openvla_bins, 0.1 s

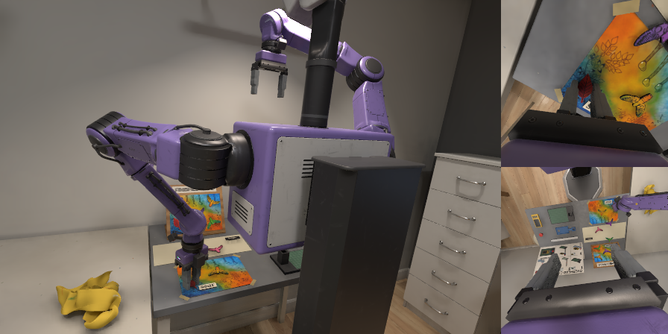R 59 -253 823, -8 98 20, -89 2 -45, 94. L -194 375 791, -9 98 20, 64 -10 76, 26. Base. Camera 560, 8 -98 -21

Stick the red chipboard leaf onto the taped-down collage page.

128 128 128 128 128 128 255 128 128 128 128 128 128 46 128 128 128
